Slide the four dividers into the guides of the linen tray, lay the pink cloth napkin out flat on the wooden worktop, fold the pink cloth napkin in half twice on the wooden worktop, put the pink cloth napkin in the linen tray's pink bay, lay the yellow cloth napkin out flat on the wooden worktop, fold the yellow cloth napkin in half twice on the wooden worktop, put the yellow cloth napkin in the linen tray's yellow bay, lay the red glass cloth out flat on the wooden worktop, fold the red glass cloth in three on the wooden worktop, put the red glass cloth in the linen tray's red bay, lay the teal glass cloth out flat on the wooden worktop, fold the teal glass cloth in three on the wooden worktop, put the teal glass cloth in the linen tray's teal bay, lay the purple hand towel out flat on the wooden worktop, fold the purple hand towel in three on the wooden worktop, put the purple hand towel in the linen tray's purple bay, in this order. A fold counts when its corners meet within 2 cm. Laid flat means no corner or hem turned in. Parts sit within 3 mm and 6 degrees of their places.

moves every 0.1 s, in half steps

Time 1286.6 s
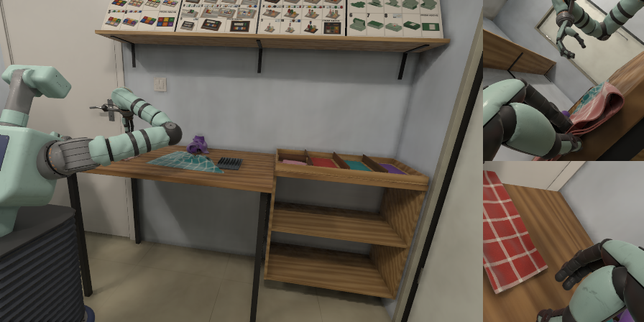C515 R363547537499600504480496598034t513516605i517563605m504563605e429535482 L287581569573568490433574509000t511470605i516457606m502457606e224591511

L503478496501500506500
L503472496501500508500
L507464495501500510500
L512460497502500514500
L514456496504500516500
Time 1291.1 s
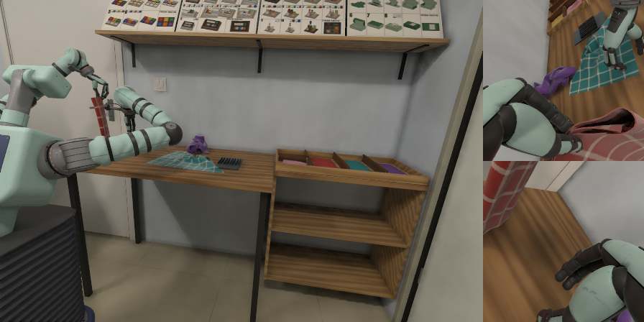C515 R365545538499600503478497598034t513516605i517563605m504563605e429535481 L321507559499600502406500466000t511470606i516457605m502458606e255512521

R519476510498496498500 L510482481504474502500
R522474512500496498500 L510482479504472502500
R524476511500496498500 L509482477502472502500
R524476513498496498500 L511482476502472502500
R524474513498496500500 L512484478504472502500
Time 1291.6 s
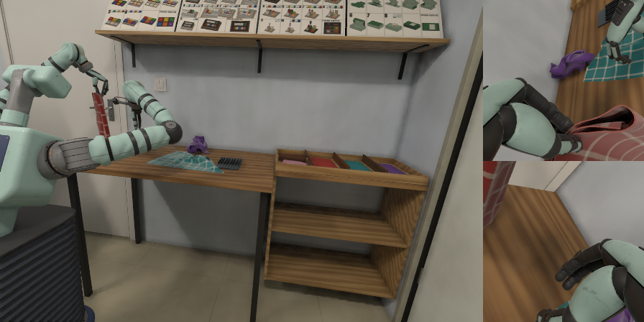C515 R372539542500600501474499597034t513516605i517563605m504563605e429534481 L325503554496600504418499442000t511470606i516457605m502458606e254506518

R522470513500496500500 L512482478504472502500
R520470514500496498500 L510482479504472502500
R518472514500496498500 L509484477506474499500
R516474514500496500500 L509486477508474497500
R512476515500496500500 L511488476507474495500
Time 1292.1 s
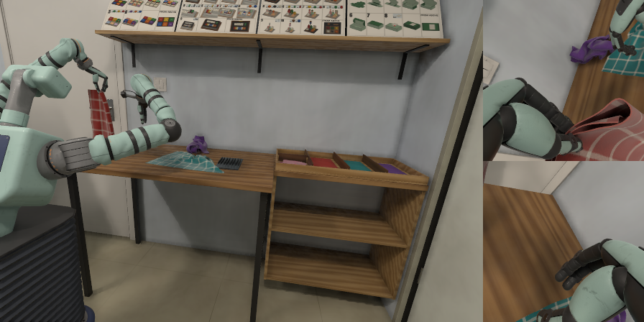C515 R377533546500600500471500596034t513516605i517563605m504563605e428532482 L328500549495600508434502425000t511470606i516457605m502458606e256500514

R508478515500496498500 L511490474509474493500
R504478516500496498500 L511492474509474491500
R504478516 L511490476509476491500
R504480516502496500500 L509490477509476491500
R504480516502496500500 L507490477509474491500
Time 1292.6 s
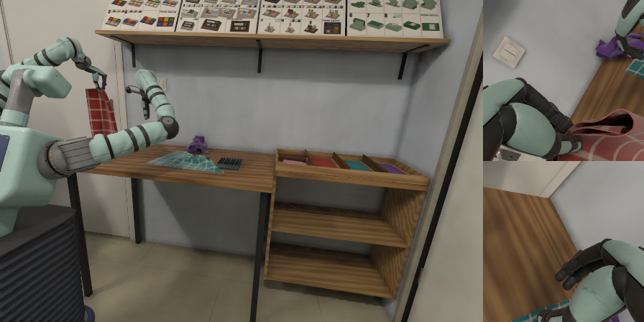C515 R380527551500600500467500594034t513516605i517563605m504563605e425530485 L332498543500599516457515411000t511470606i516457605m502458606e256494509

R504480516502496500500 L509490477509474491500
R504480516500496500500 L509492477511476491500
R506478515 L509492477511476491500e517492490
R508478515502498500500 L510492479509476493500e524496495
R508482513502496498500 L508492481507480493500e524496495
